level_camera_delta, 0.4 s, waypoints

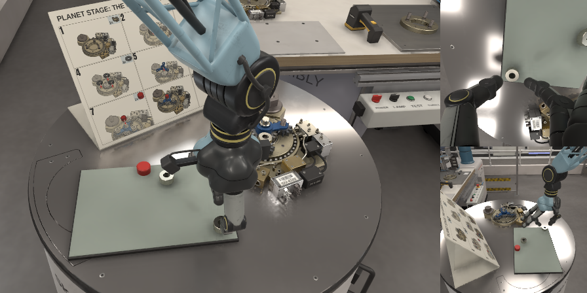R 41 519 404, 1 100 1, -24 -1 97, 38, tips 0 -32 176, 30 125 157, 0 30 178, -30 123 158. Base. Camera 584, 5 67 74, 100 -7 0

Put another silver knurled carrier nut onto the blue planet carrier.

R499528498499499501501t500500500i500500500m500500500r500501499 B500500500
